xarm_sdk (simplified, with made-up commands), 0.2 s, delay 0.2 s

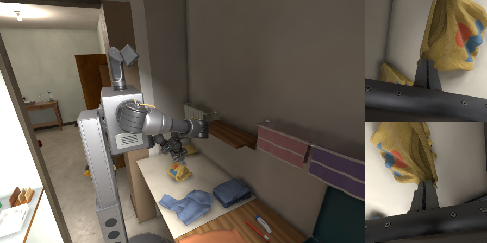R 402 90 158, 31 18 -93, 95 1 31, 3. L 391 222 159, 55 -6 -83, -83 -13 -54, 2. Base. Camera 0 -971 874, 34 88 -33, 92 -38 -5
right.set_servo_cartesian([401.6, 89.8, 158.3, 161.5, -10.0, 93.7])
right.set_gripper_position(27)
left.set_servo_cartesian([391.2, 221.7, 158.6, -146.8, -7.1, -85.9])
left.set_gripper_position(14)
base.move(0.0, 0.0, 0.0)

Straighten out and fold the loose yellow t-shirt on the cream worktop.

right.set_servo_cartesian([393.5, 91.5, 198.4, 157.0, -10.4, 93.7])
right.set_gripper_position(0)
left.set_servo_cartesian([382.0, 223.4, 198.6, -140.0, -6.2, -86.0])
left.set_gripper_position(0)
